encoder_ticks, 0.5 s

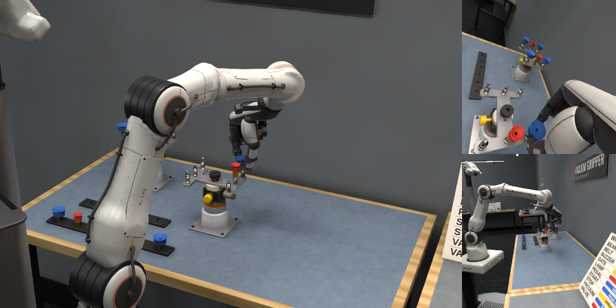R joints -9 18 85 16 80 -104, 616 226 192, 0 2 -100, 21 98 2, 13, tips 21 43 176, 22 90 178, 9 64 89, -15 62 79, -31 59 72. Torso joints 405. Camera -455 -955 917, 60 69 -41, 76 -65 1
1949,2250,3010,2230,2961,866,13,21,43,176,22,90,178,9,64,89,-15,62,79,-31,59,72,405

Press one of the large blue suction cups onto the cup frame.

1949,2251,3007,2228,2964,867,24,21,33,176,22,101,177,9,62,95,-14,59,83,-30,57,76,405
